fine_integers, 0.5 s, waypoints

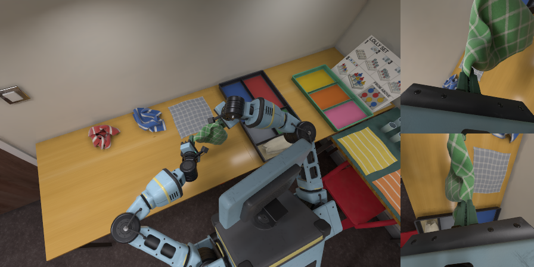R 596 -56 1096, 31 0 -95, 91 28 29, 2. L 597 93 1022, 82 -41 -39, -52 -28 -81, 2. Base. Camera 181 274 1943, 41 -22 -89, -41 -91 4
59592,-5636,109638,17278,23064,2738,211,59703,9280,102178,-17153,16436,-15069,195,0,0,0

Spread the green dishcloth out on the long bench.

59104,-6733,109638,17933,22390,3055,2956,59653,10397,104678,-14371,17426,-13520,11,-15,-12,-1
